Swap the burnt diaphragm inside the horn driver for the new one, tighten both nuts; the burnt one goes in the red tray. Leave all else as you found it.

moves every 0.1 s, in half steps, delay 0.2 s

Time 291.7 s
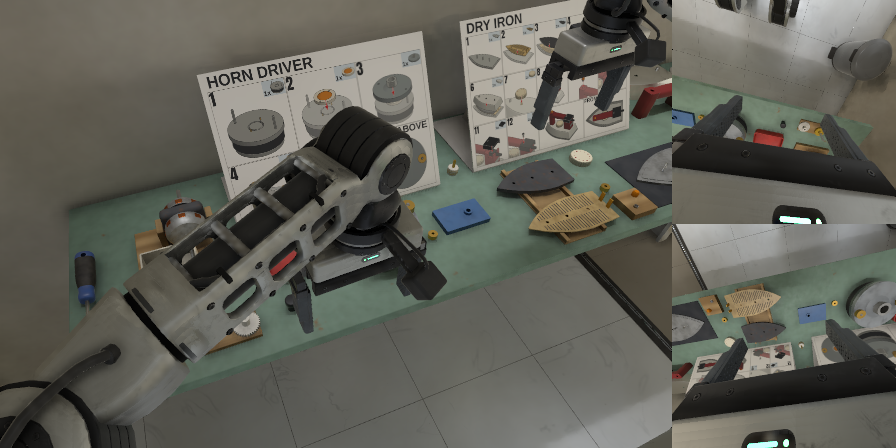C547 R587605399500600500408500461110e645578366 L506615323500600500408500461110e458573270

hold
B505500502
B518500505
B533500509
B541500512
B538501511
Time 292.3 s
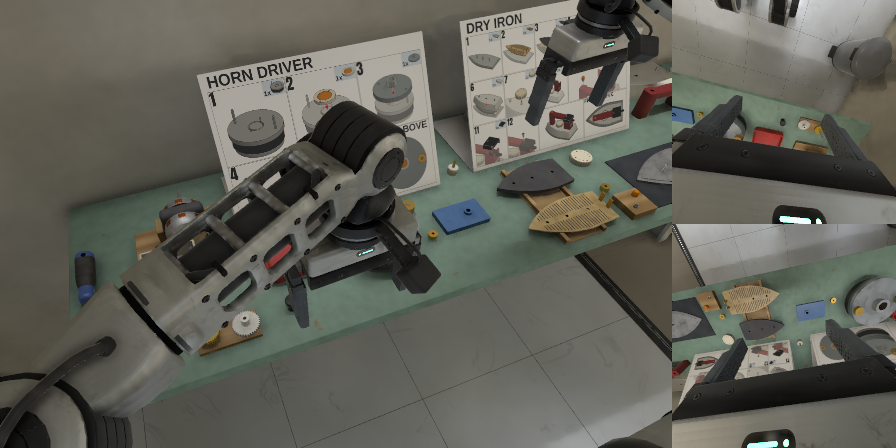C547 R584604402500600500408500460110e643578369 L504615326500600500408500460110e457573272

B524501507
hold
hold
hold
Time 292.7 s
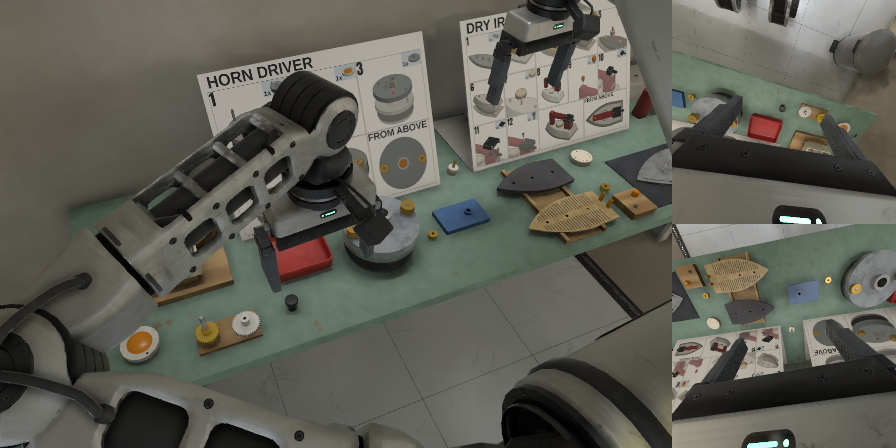C547 R574605416500600499410500457110e634578384 L495615337500600499410500457110e450573282

hold
hold
hold
L515510524500532500460
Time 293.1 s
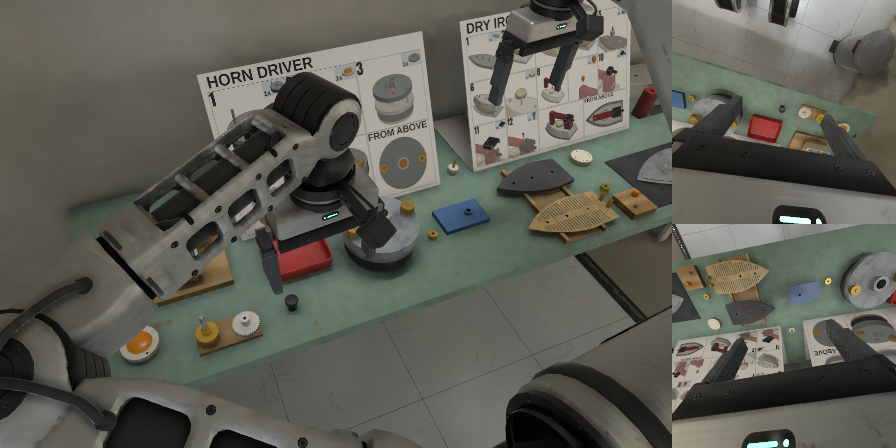C547 R575605415500600500410500457110e634578384 L496615336500600500410500457110e451573281

L529522548500566500460
L535530563500590500460
L537530565500604500462
L537528562500610500500e529510565
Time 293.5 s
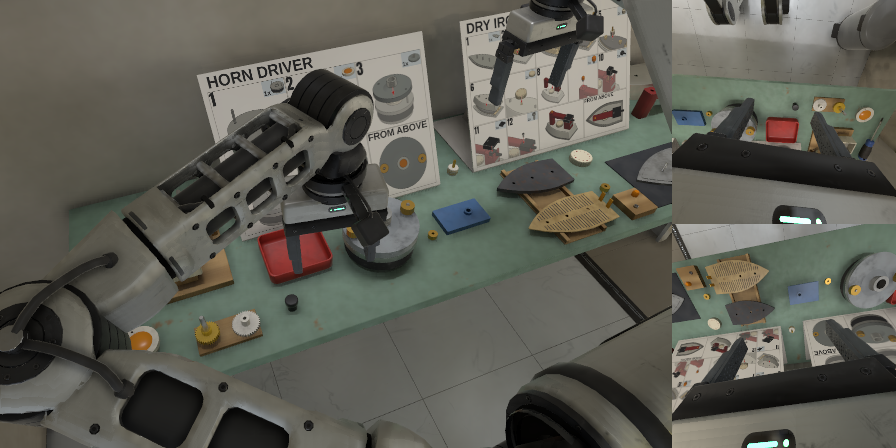C547 R575605415500600500409500457110e634578384 L500618342500600500401500488070e452574287

L535524559502612499500
L532522556502612499500
L530524553501612502500
L530524553501612502500e533510547
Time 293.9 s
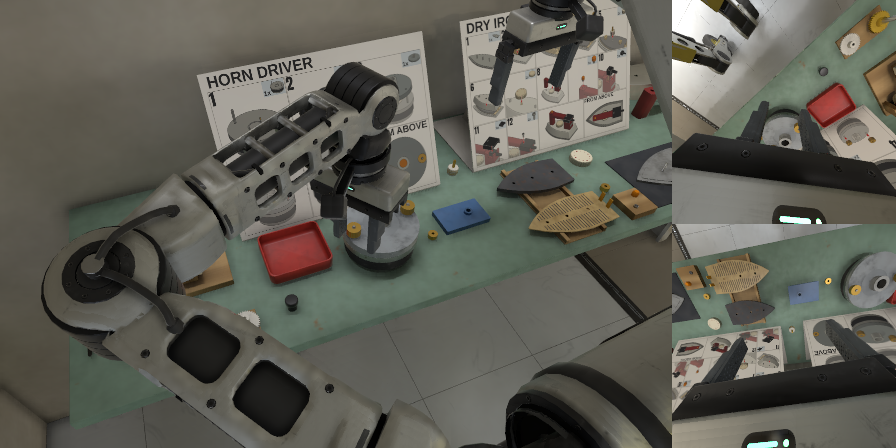C547 R575605415500600500409500457110e634579384 L508624356500600499423501564042e458577301

L529522551502612499500
L530522550502612499500
L531524551502612499500
L530524553500612500500e540512540
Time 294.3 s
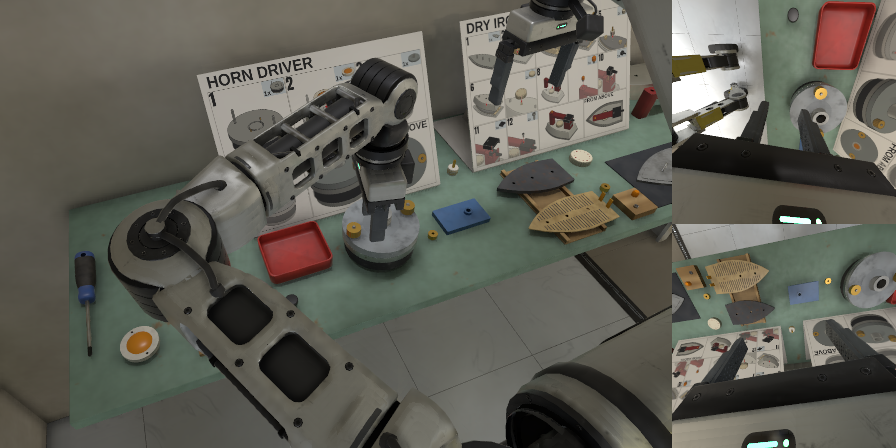C547 R575604415500600500410500457110e634578384 L514629367500600499495501600042e465580312

L530524553501612502500e546506541
L532526556503612500500e546512538
L535526559502612499500e552516539
L538528564502610499500e561512541
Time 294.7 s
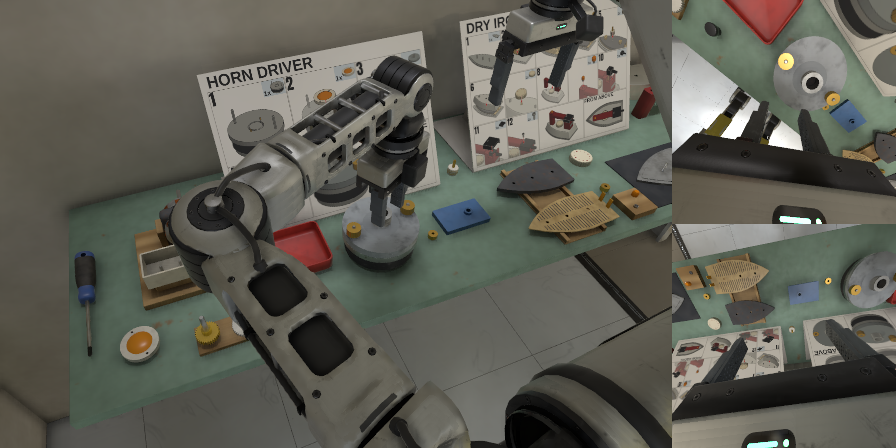C547 R575605415500600500409500457110e634579384 L521634378499600500570501572042e475583321

L539532565500606500500e571514541
L536528561500584500500e571514534
L527522550503554500500e559508528
L515510529503526500500e534502512
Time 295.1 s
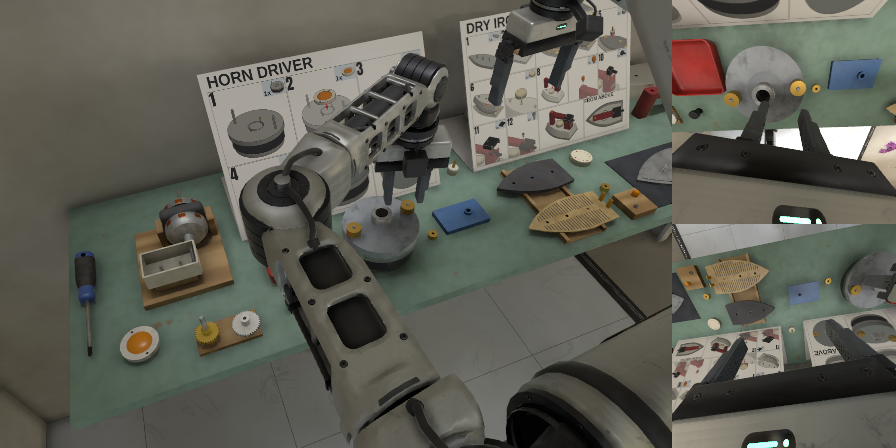C547 R575605415500600500409500458110e634578384 L529640391500600499600500501042e488586330

L506502511
hold
hold
L497522500500512500494
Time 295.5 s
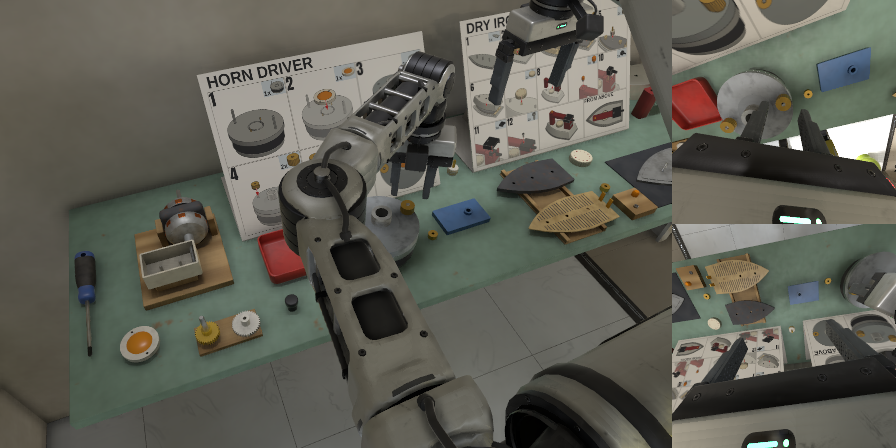C547 R575604415500600500410500457110e634579384 L532642396500600500599500484042e497587334

L496544498500524500500
L496550498500520500500
L500538500502512499500
L500524500
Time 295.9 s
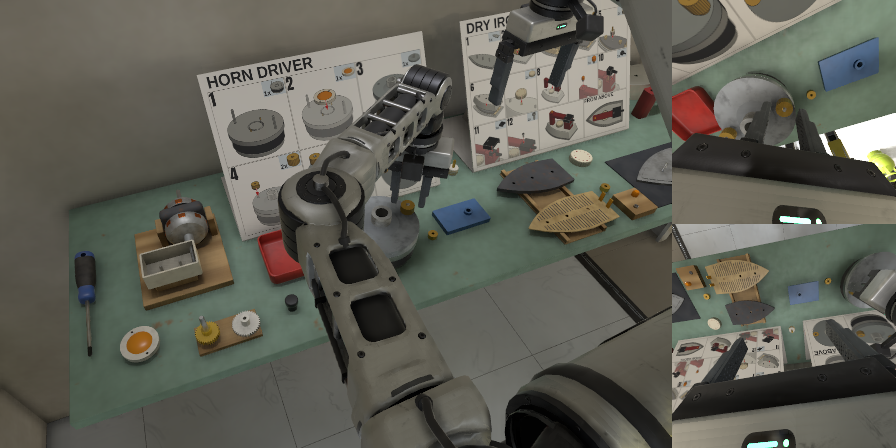C547 R575605415500600500410500457110e634579384 L531648396500600500596500474036e496589334

L500510500
hold
hold
L500500500500500500476
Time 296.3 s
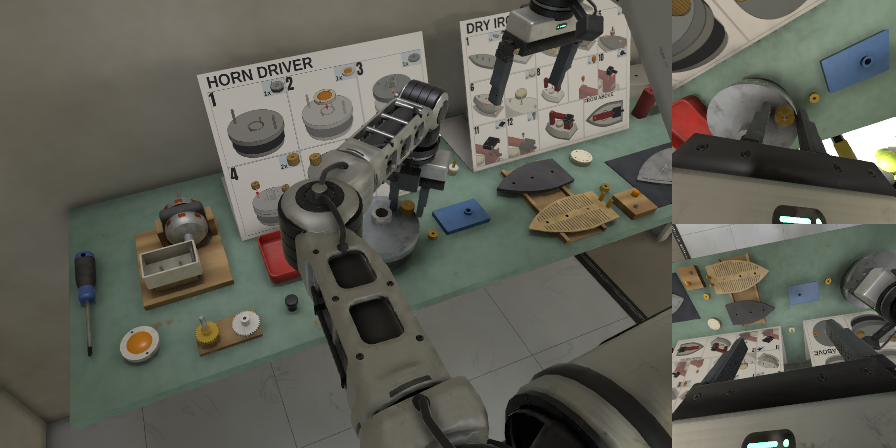C547 R575605415500600500409500457110e634579384 L531653396500600501596500470036e496593333

hold
hold
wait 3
L500500500500450500500
L500500500500402500500
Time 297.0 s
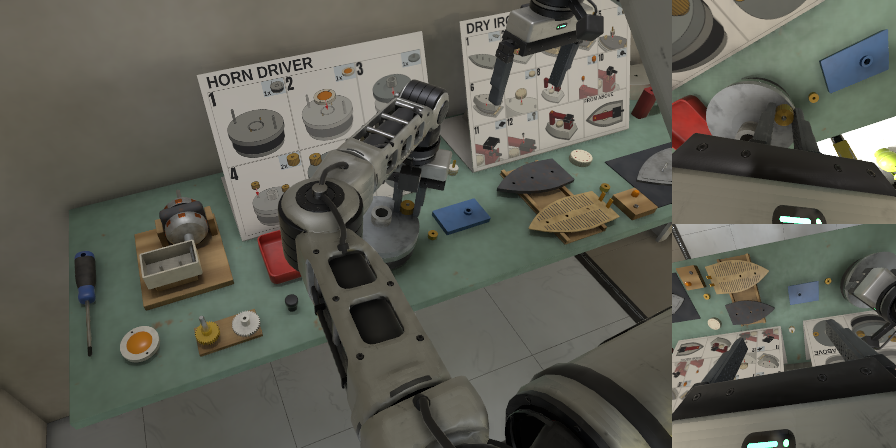C547 R575605415500600500409500457110e634579384 L531653396500600501595500470024e496593333

L500500500500382500500e501496502
L500500500500380500500
L500500500499380498500
L500500500499380498500
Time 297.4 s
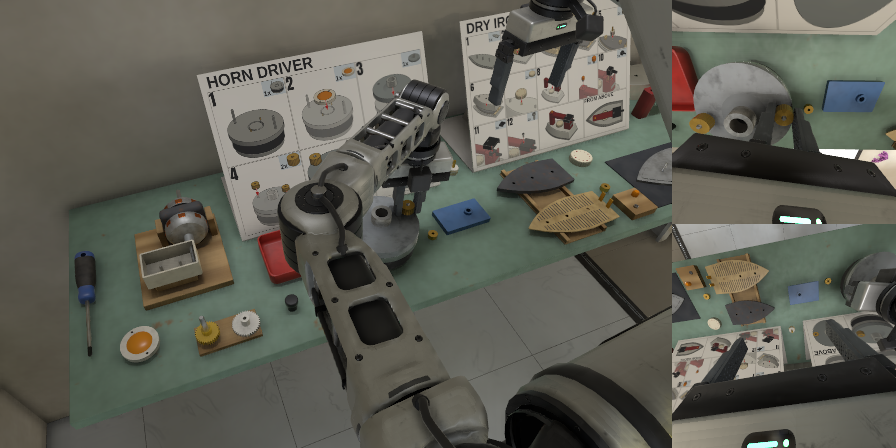C547 R575605415500600500410500457110e634579384 L531653396500600501597500526024e496593333

L500500500500380500500e502502499
L500500500500380500500
L500500500500378500500e500498500
L500500500500378500500
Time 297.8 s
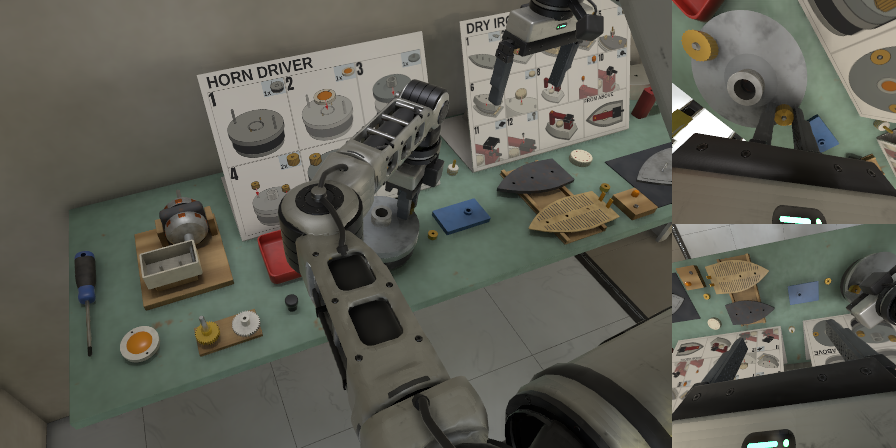C547 R575604415500600500410500457110e634578384 L531653396500600500541500591024e496593333

L500500500500380500500
L500500500500380500500
L500500500500380500500e499498498
L500500500500380500500
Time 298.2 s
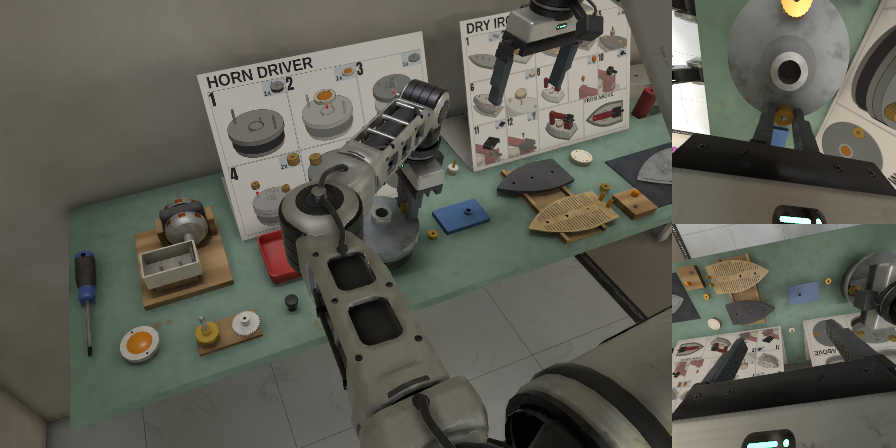C547 R575605415500600500409500457110e634579384 L532653396500600500465500593024e497594333

L500500500500380500500
L500500500500380500500
L500500500502380499500e497500500
L500500500502380499500
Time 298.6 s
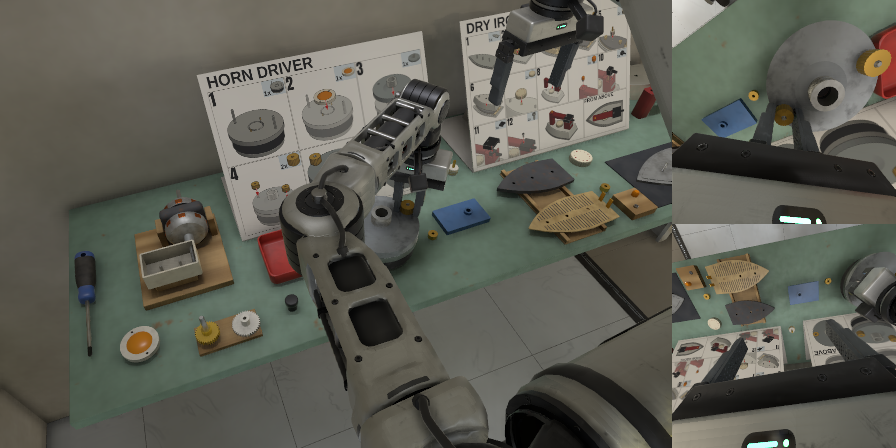C547 R575605415500600500409500457110e634579384 L532653396500600500402500521024e497594333

L500500500500380500500
L500500500500380500500
L500500500500380500500e498500497
L500500500500380500500
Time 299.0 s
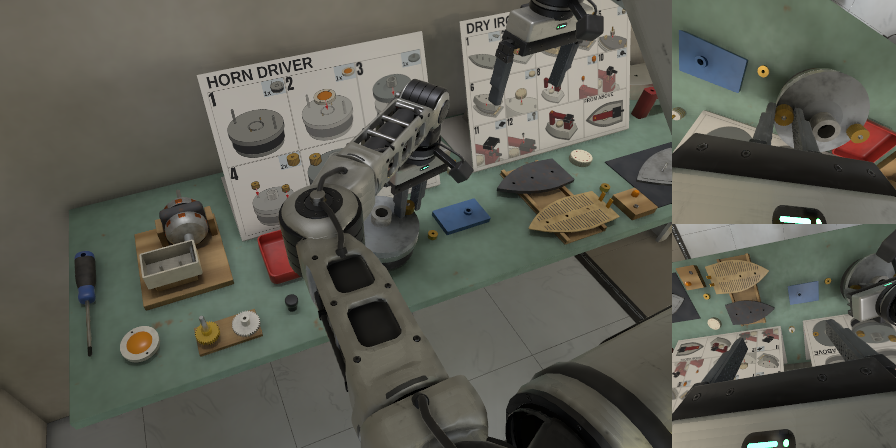C547 R575605415500600500410500457110e634578384 L531653396500600500422500438024e497595333

L500500500500380500500
L500500500500380500500
L500500500500380500500e499502498
L500500500500388500500
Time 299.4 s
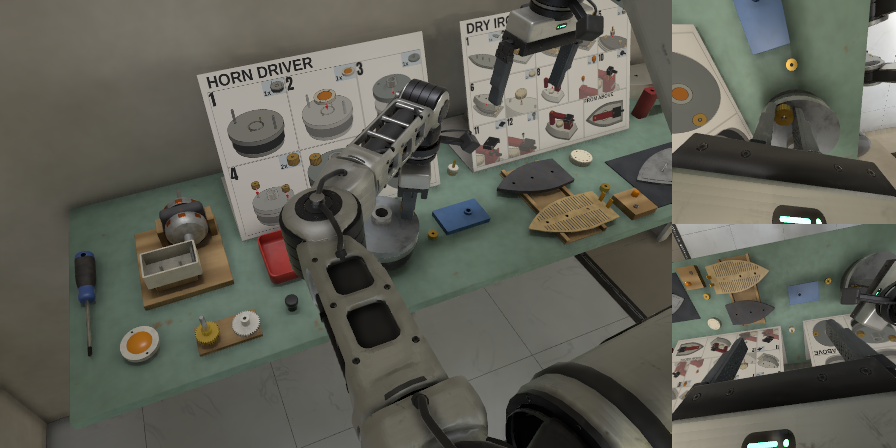C547 R575605415500600500410500457110e634578384 L531653396500600500499500400024e497596333

L500500500500428500500
hold
L500500500500496500500
hold
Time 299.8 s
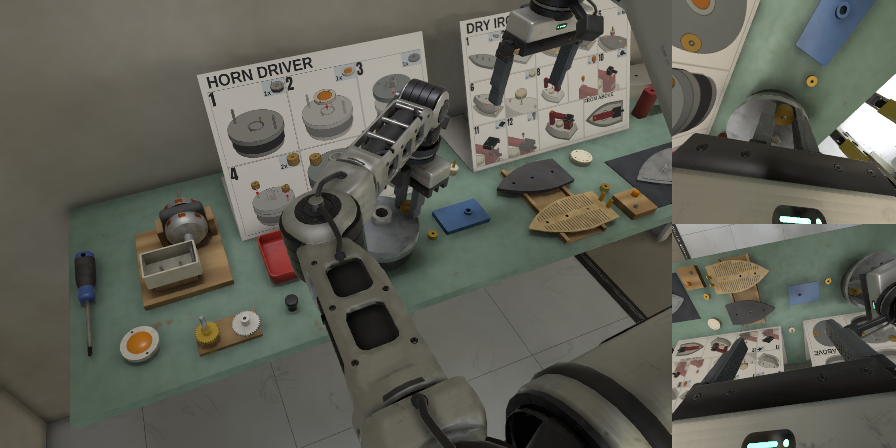C547 R575605415500600500409500457110e634579384 L531653396500600500567500425024e497597333

L500500500500508500515
L500500500500550500512
L499500498500594500500
L499500498500616500500e498494501
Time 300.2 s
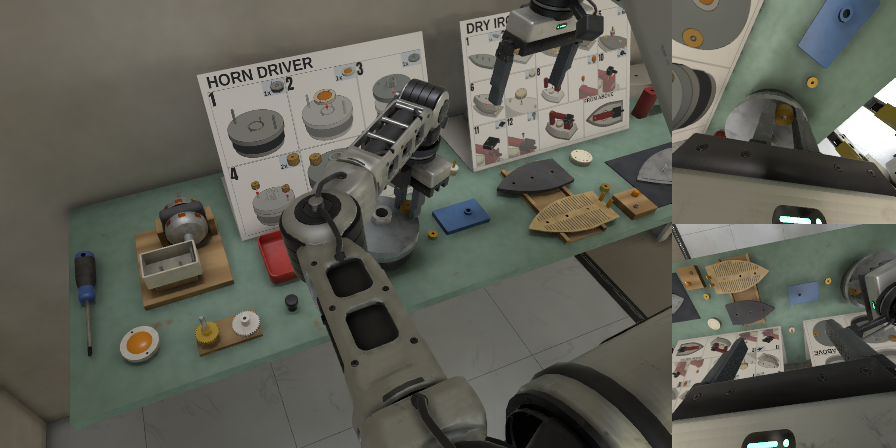C547 R575605415500600500409500457110e634579384 L531653396500600500567500425024e497597333

L500500500500620500500
L501500502500620500500
L500500500500620500500e497492500
L500500500500622500500
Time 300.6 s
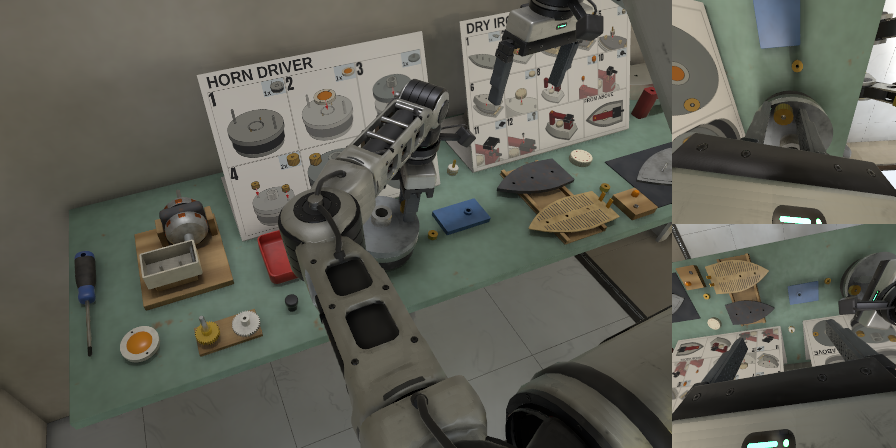C547 R575604415500600500410500457110e634578384 L531652396500600500495500400036e497596333

L500498500500622500500
L500500500500620500500
L499500498500620500500e498494501
L498500501500620500500
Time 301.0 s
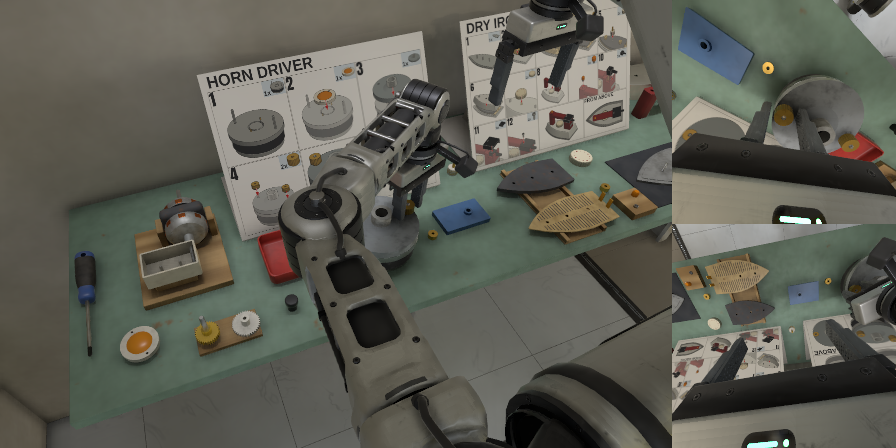C547 R575605415500600500409500457110e634579384 L532652396500600500419500441036e497595333

L498500501500620500500
L500502500500620500500
L500500500500622500500e501494502
L500500500500622500500
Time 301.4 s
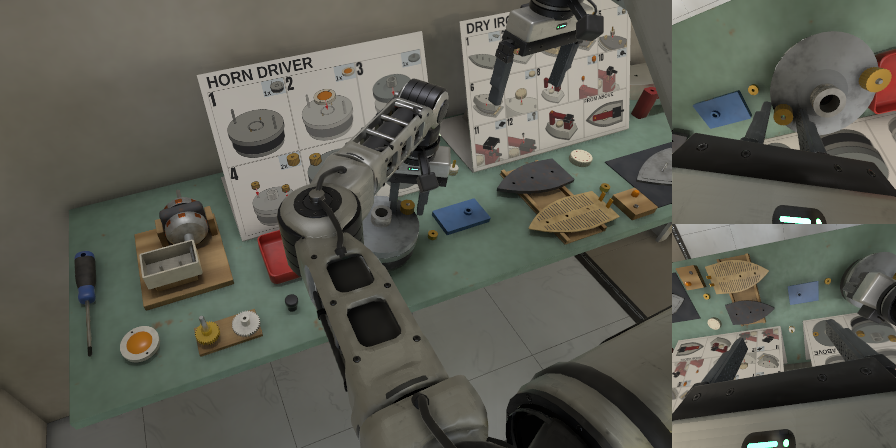C547 R575605415500600500410500457110e634578384 L531652396500600500403500525036e496595333

L500500500500620500500
L500500500500620500500
L500500500500620500500e500494500
L502500499501622502500
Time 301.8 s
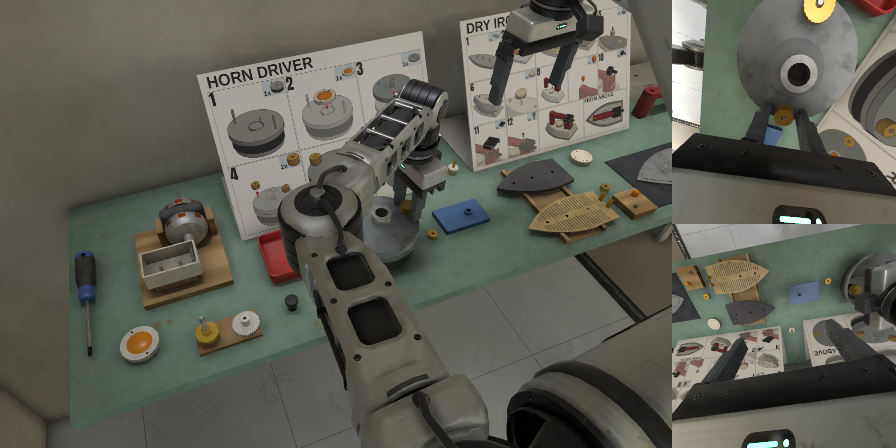C547 R575605415500600500409500457110e634578384 L531653396500600500459500591036e496594333

L500500500501622502500
L500500500500620500500
L500500500500620500500e497492500
L500500500500620500500
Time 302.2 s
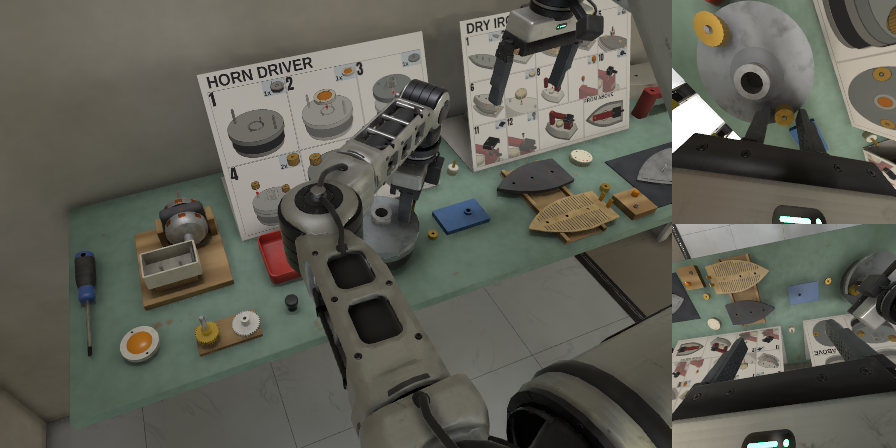C547 R575605415500600500409500457110e634578384 L531652396500600500546500589036e496593333

L498500501500620500500
L500500500500622500500
L500500500500606500476
L498500501500522500500e501496502
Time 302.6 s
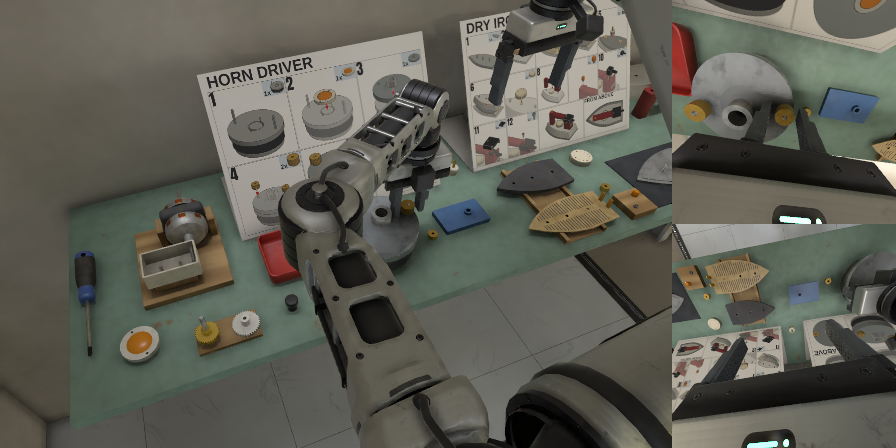C547 R575605415500600500409500457110e634579384 L531652396500600500598500521036e496593333

L498500501500432500500
L500500503500388500500
L500500503500378500500e502500499
L498500501500378500500
